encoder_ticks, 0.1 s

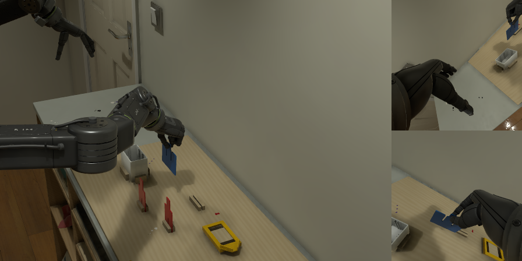R joints 87 14 -98 81 53 -55 81, 617 57 1025, 2 24 -97, 100 7 4, 0, tips 13 33 104, 14 43 105, 5 37 55, -8 35 49, -18 34 44. L joints -30 84 55 125 81 -81 31, 420 385 1185, 0 0 -100, -100 0 0, 81, tips 13 10 103, 18 -89 104, 3 -90 105, -11 -90 102, -24 -88 86. Torso joints 800. Base. Camera 274 -1188 1767, 28 83 -48, 95 -31 1
3036,2211,930,2965,2650,1425,2970,0,13,33,104,14,43,105,5,37,55,-8,35,49,-18,34,44,1706,3006,2669,3472,2967,1127,2399,81,13,10,103,18,-89,104,3,-90,105,-11,-90,102,-24,-88,86,800,0,0,2048

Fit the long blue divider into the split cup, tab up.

3047,2141,940,3006,2601,1348,3095,0,13,39,102,15,36,103,5,38,54,-8,35,49,-18,35,44,1708,3009,2671,3470,2971,1124,2399,81,13,10,103,18,-89,104,3,-90,105,-11,-90,102,-24,-88,86,798,0,0,2048
